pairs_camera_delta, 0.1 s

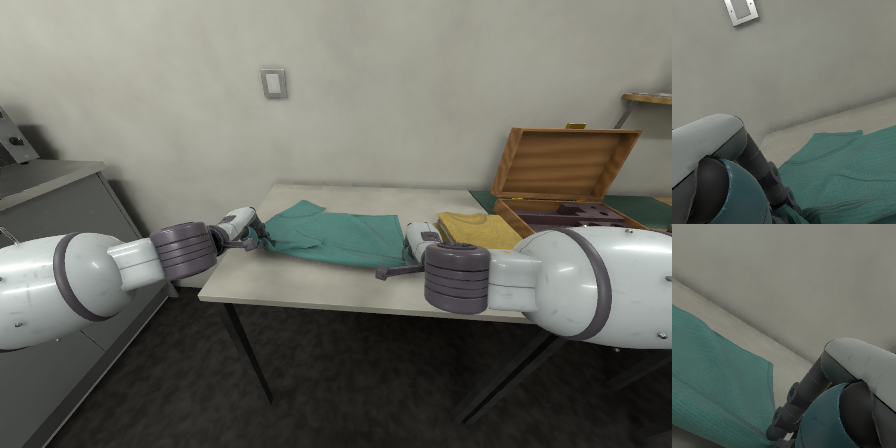R 188 89 566, 8 53 85, 19 -84 51, 0, tips 21 46 154, 31 65 156, 6 63 154. L -203 46 629, 23 47 85, 15 85 -51, 0, tips 19 -46 154, 30 -62 155, 4 -61 155. Base. Head 3 35. Camera 443, 0 -82 -57

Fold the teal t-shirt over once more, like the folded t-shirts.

R: position x=+0 y=+9 z=+0 rotation rx=-0.1 ry=+0.0 rz=+0.0 thumb thumb_x=+4 thumb_y=+34 thumb_z=-15 index index_x=-3 index_y=-23 index_z=-11 middle middle_x=+0 middle_y=-8 middle_z=-5 | L: position x=+0 y=+4 z=+0 rotation rx=+0.0 ry=-0.1 rz=+0.0 thumb thumb_x=+7 thumb_y=-36 thumb_z=-14 index index_x=-2 index_y=+23 index_z=-10 middle middle_x=+3 middle_y=+10 middle_z=-5
